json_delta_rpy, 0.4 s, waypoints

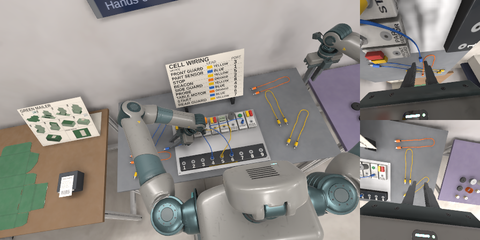R 602 -482 278, 0 0 -100, 0 -100 0, 26. L 481 267 57, -4 67 -75, -100 -6 0, 27. Base. Camera 29 108 1163, 47 7 -88, -13 -98 -15

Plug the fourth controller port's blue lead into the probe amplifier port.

{"right": {"position": {"x": -0.1, "y": 0.4, "z": 0.3}, "rotation": {"roll": -0.1, "pitch": 0.0, "yaw": 0.0}}, "left": {"position": {"x": -2.0, "y": 12.2, "z": -12.4}, "rotation": {"roll": 0.0, "pitch": 0.1, "yaw": 0.0}, "grip": 0.16}, "base": {"forward": 0.1, "left": 0.0, "turn_left": 0.0}}
